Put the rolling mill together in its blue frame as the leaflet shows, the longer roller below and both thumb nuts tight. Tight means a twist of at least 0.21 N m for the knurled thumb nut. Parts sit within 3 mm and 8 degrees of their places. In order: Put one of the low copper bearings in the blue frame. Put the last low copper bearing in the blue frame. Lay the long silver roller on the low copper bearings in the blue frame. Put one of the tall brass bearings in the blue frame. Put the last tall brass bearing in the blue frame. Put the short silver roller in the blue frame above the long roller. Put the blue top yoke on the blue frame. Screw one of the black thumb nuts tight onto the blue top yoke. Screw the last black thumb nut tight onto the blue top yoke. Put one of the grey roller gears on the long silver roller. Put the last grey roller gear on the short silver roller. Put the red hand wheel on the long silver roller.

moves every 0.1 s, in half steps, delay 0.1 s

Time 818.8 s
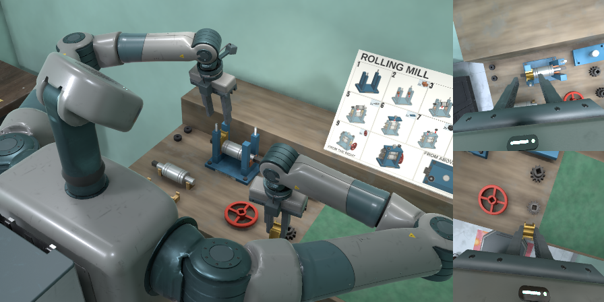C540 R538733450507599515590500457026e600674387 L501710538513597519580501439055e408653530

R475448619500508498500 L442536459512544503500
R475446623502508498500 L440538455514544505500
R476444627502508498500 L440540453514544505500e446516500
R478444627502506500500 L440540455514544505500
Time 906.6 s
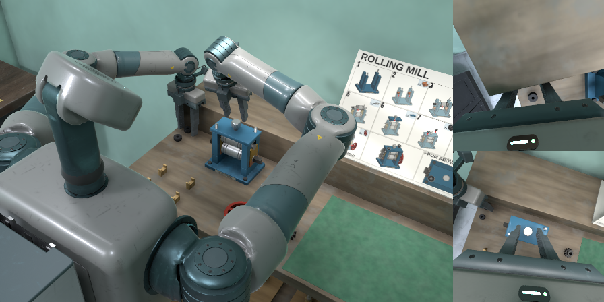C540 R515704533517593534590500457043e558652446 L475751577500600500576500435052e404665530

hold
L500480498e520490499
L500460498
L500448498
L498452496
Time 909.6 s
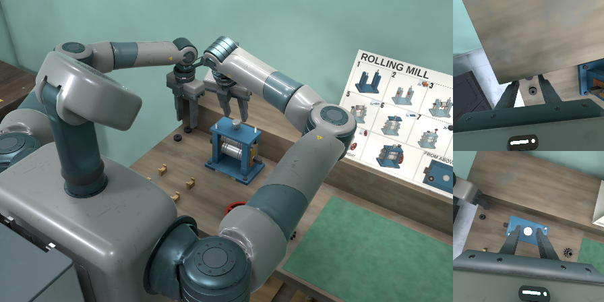C540 R515703533517593534590500457043e558653446 L474742578500600500575500434052e403660530

L500552496
L500544498
L500528498
hold
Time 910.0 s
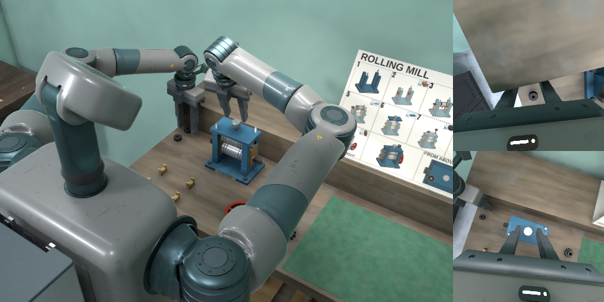C540 R515704533517593534590500457043e558653446 L475750578500600500576500435052e404664530

hold
L500498496
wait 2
L500478496
L502460496
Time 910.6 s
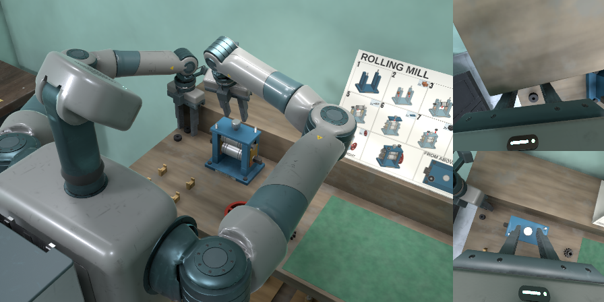C540 R515703533517593534590500457043e558652446 L475751578500600500576500435052e404665530

L502448496
L502452494
L502466494
hold
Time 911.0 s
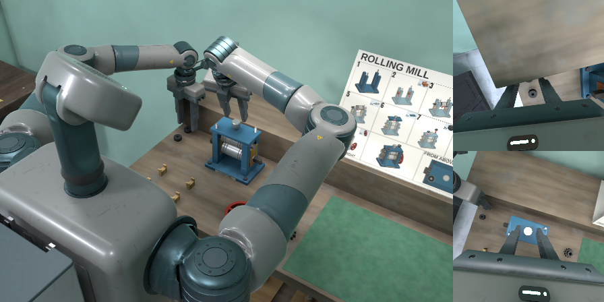C540 R515703533517593534590500457043e558652446 L475744578500600500576500435052e403661530

hold
hold
hold
L498520496
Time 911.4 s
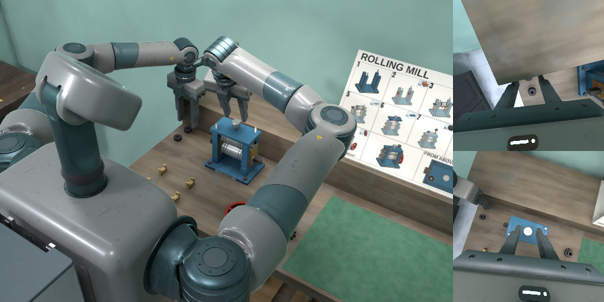C540 R515703533517593534590500457043e558653446 L475742577500600500576500435052e403660530

L496540496500502500500
L494550496
L496544496
L498526496
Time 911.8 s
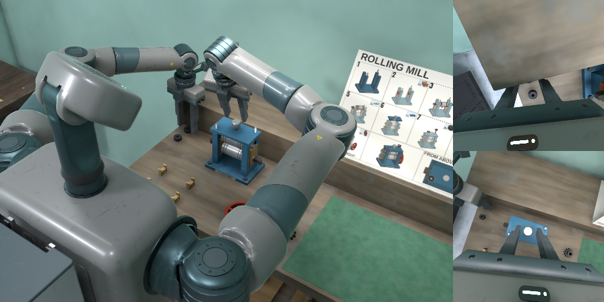C540 R515704533517593534590500457043e558653446 L475748577500600500576500434052e404663530

hold
L498502496
hold
hold
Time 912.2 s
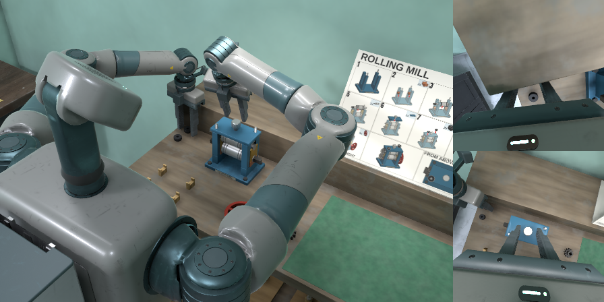C540 R515703533517593534590500457043e558652446 L474751577500600500575500434052e404665530

hold
L500478498
L502458498
L502448498
L502452496
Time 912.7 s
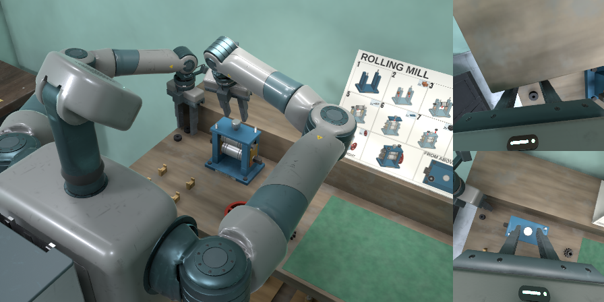C540 R515704533517593534590500457043e558653446 L474748578500600500575500434052e403663530

L502468496
L502482498
hold
hold
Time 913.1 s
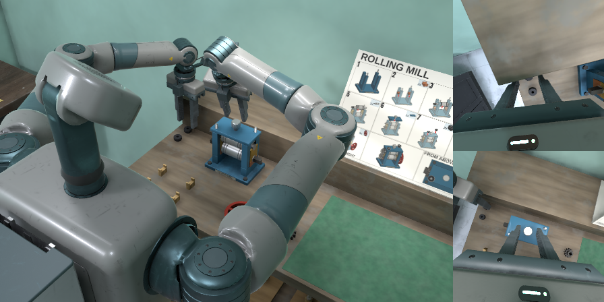C540 R515703533517593534590500457043e558652446 L475742578500600500575500434052e403660530

hold
L500518496
L500538496
L498548496
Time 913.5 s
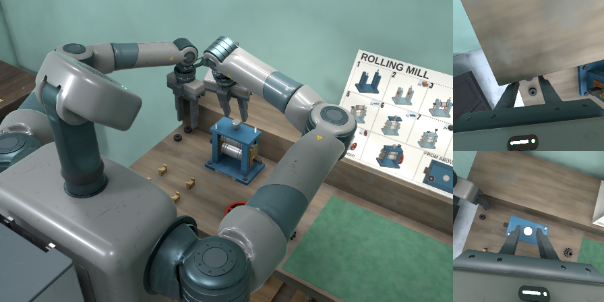C540 R515703533517593534590500457043e558652446 L475744578500600500575500434052e403661530

L498544496
L498528496500498500500
hold
L500502496
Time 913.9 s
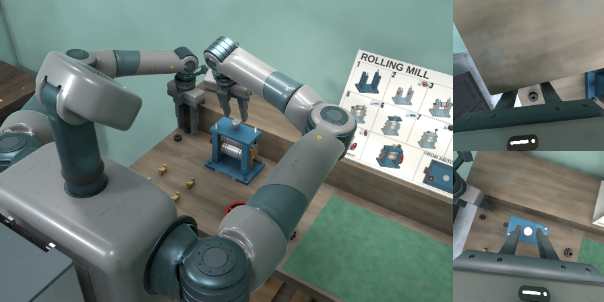C540 R515704533517593534590500457043e558653446 L475751578500600500576500435052e404665530

hold
hold
L500476496
L500456498
L500444496
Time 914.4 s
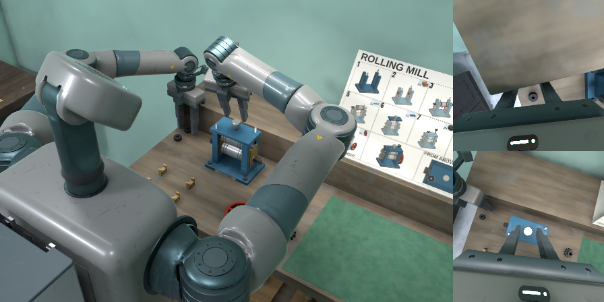C540 R515704533517593534590500457043e558653446 L475749578500600500576500435052e404665530

L500452494
L500468494
hold
hold
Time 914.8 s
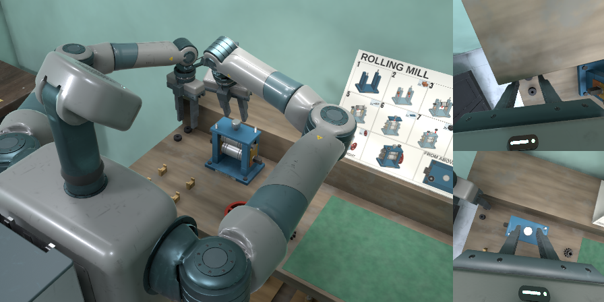C540 R515703533517593534590500457043e558652446 L475742577500600500576500435052e403661530

hold
L498520498
L498540498e522522495
L496550498
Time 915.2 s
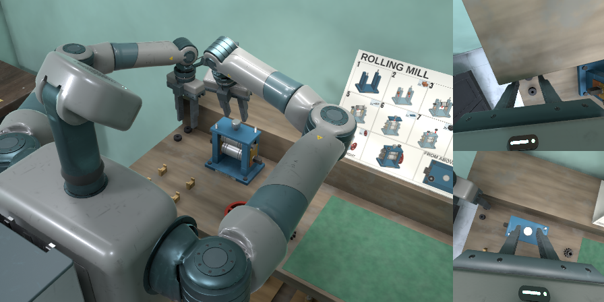C540 R515703533517593534590500457043e558652446 L475743578500600500576500435052e403661530

L498544498
L498528496
L500514496
hold
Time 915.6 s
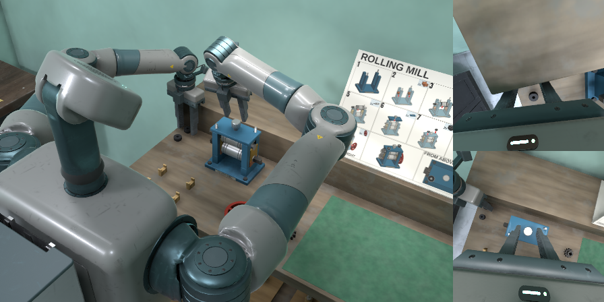C540 R515704533517593534590500457043e558652446 L474750578500600499576500435052e404664530

hold
hold
L498478496
L498458494
L500448494
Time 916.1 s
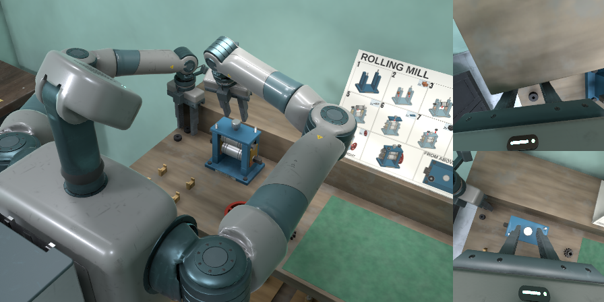C540 R515704533517593534590500457043e558652446 L474749578500600500576500435052e404664530

L500454492500502500500
L500470494
L500484496
hold
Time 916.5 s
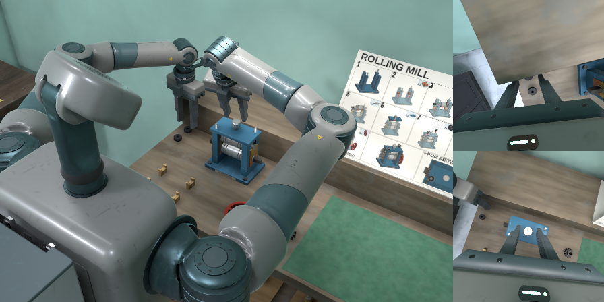C540 R515703533517593534590500457043e558652446 L475742577500600500575500434052e403660530

hold
hold
L500518496
L502538496
L502550496
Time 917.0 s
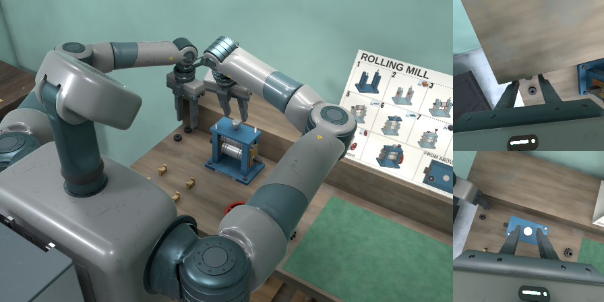C540 R515703533517593534590500457043e558652446 L475742577500600500575500434052e403660530

L502544496
L500526496
hold
hold
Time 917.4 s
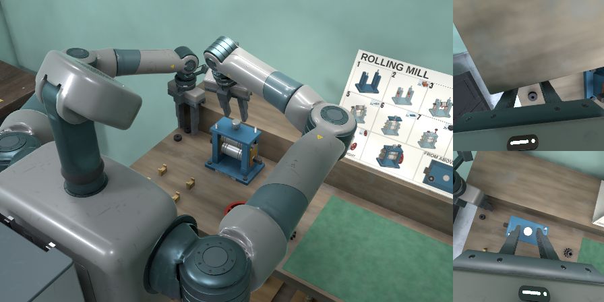C540 R515704533517593534590500457043e558652446 L475750577500600499575500434052e404664530

hold
L500480496
L500462496
L500450496
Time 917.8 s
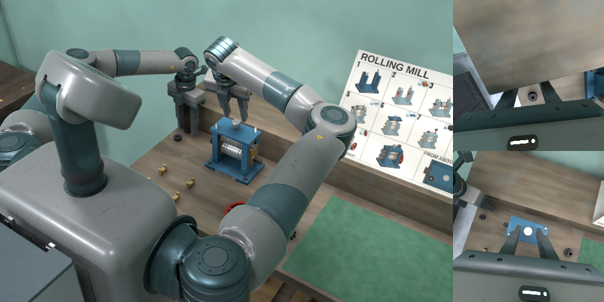C540 R515704533517593534590500457043e558652446 L475749577500600500575500434052e404664530

L500452496
L498468496
hold
hold
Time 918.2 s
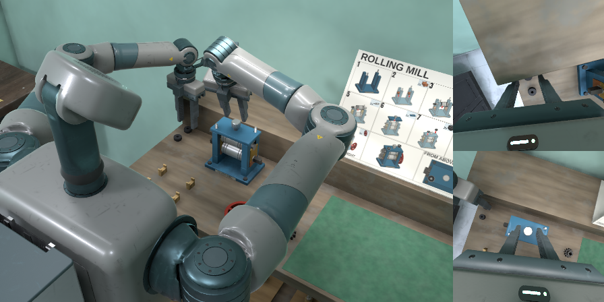C540 R515703533517593534590500457043e558652446 L475742577500600500575500434052e403660530

hold
L498518498
L498540498502498498500
L498550498
L500544498
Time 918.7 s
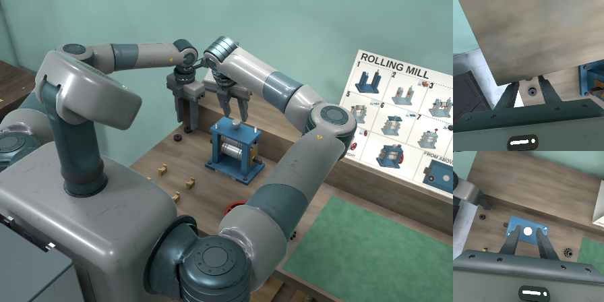C540 R515703533517593534590500457043e558652446 L475745577500600500576500435052e403662530

L500526496500500500500
hold
hold
L500500496
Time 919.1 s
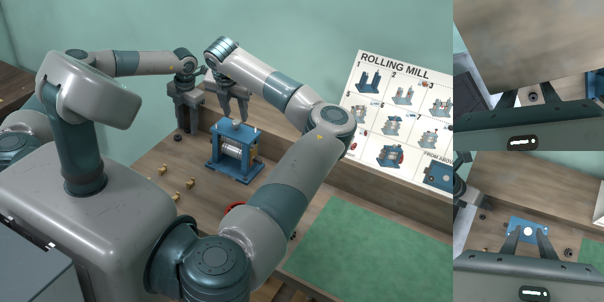C540 R515704533517593534590500457043e558652446 L475751577500600500576500435052e404665530

hold
hold
L500478496
L500460496
L500448496
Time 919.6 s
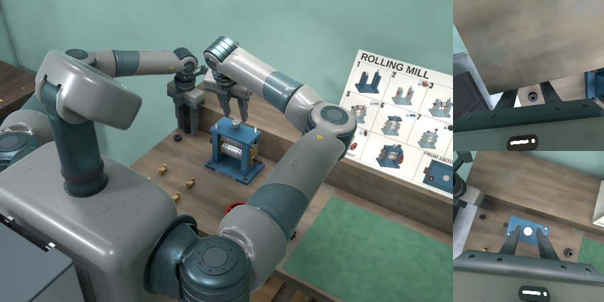C540 R515704533517593534590500457043e558652446 L475750577500600500576500435052e404665530

L502454494
L500468494
hold
hold
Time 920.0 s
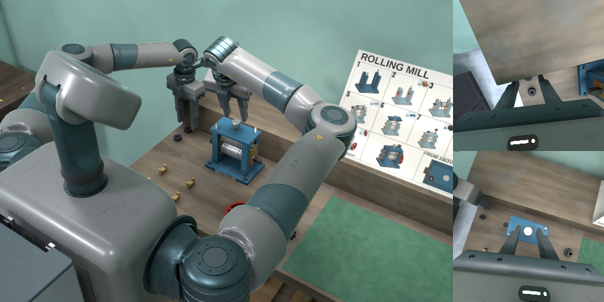C540 R515703533517593534590500457043e558652446 L475743577500600500576500435052e403661530

hold
hold
L498520498
L498540498
L498550498
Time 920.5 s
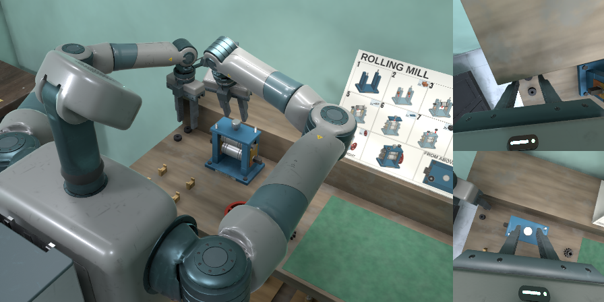C540 R515703533517593534590500457043e558652446 L475744577500600500576500435052e403661530

L500542498
L500526496502502502500
L500512496
hold
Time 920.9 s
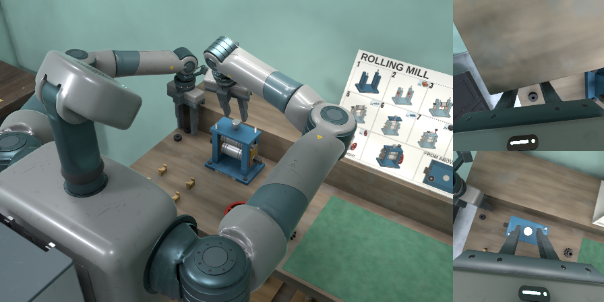C540 R515704533517593534590500457043e558652446 L475750577500600500576500435052e404665530

L500500496500500500500
hold
hold
L500478498
